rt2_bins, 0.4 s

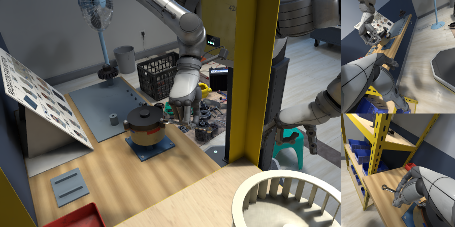R 477 173 105, 1 18 -98, 94 32 7, 0, tips 18 43 123, 20 60 124, 7 49 68, -11 47 61. L 330 369 52, 0 -1 -100, -47 88 0, 104, tips 9 10 133, 26 -112 134, 7 -112 135, -11 -43 71. Base. Camera 901 583 553, -53 -63 -56, -72 69 -8

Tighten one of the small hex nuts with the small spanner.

0 120 125 129 128 129 150 255 128 128 128 128 128 128 128 128 128 128 128 128 128 128 128 128 128 128 1 128 128 128 128 128 128 128 128 128 128 128 128 128 128 128
